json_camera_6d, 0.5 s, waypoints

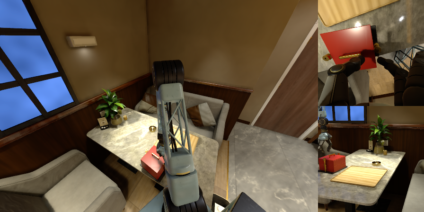R 34 437 907, 0 84 54, 64 42 -64, 34, tips 0 -30 176, 30 122 160, 0 28 178, -30 122 159. Base. Camera 1089, 0 -84 -55
{"arm": {"position": [0.034, 0.437, 0.907], "rotation": [0.766, -0.348, 0.541, 0.643, 0.418, -0.642], "gripper": 0.034, "thumb": [0.000, -0.030, 0.176], "index": [0.030, 0.122, 0.160], "middle": [0.000, 0.028, 0.178], "ring": [-0.030, 0.122, 0.159]}, "base": [0.000, 0.000, 0.000]}

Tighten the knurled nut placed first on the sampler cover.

{"arm": {"position": [0.003, 0.422, 0.925], "rotation": [-0.086, -0.544, 0.835, 0.996, -0.048, 0.072], "gripper": 0.034, "thumb": [0.000, -0.030, 0.176], "index": [0.030, 0.125, 0.156], "middle": [0.000, 0.028, 0.178], "ring": [-0.030, 0.126, 0.155]}, "base": [0.000, 0.000, 0.000]}
